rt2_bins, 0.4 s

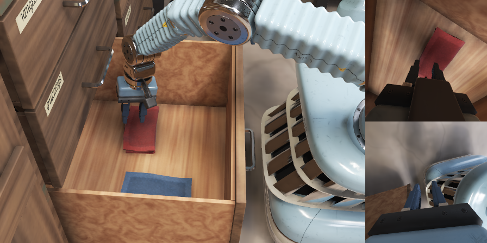R 292 -233 350, -26 1 -97, -97 1 26, 30. L 617 -44 210, 17 2 -98, -94 -31 -17, 35. Camera 412 734 993, 7 -70 -71, -100 -9 -1

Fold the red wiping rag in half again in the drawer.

0 128 128 128 128 128 128 174 104 149 132 108 153 232 160
